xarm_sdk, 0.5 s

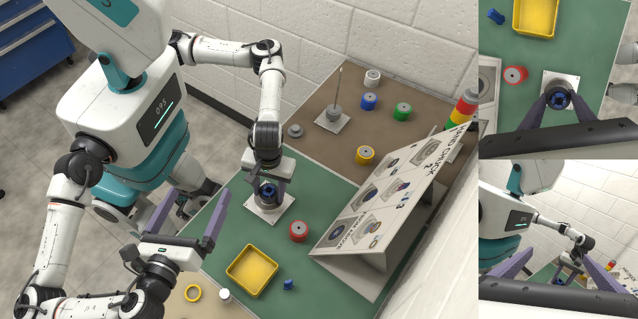R 370 -214 279, -8 99 -10, 94 11 32, 128. L 463 -39 58, 0 0 -100, -100 -3 0, 58. Camera 661 -535 970, -29 51 -81, 92 39 -8
right.set_servo_cartesian([369.6, -214.0, 279.1, 107.8, -70.2, 168.0])
right.set_gripper_position(850)
left.set_servo_cartesian([463.3, -38.7, 58.3, 179.9, -0.1, -88.5])
left.set_gripper_position(388)

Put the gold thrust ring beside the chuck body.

right.set_servo_cartesian([401.0, -153.0, 230.0, 160.1, -66.1, 108.7])
right.set_gripper_position(436)
left.set_servo_cartesian([465.7, -33.6, 107.5, 180.6, -0.5, -88.5])
left.set_gripper_position(323)
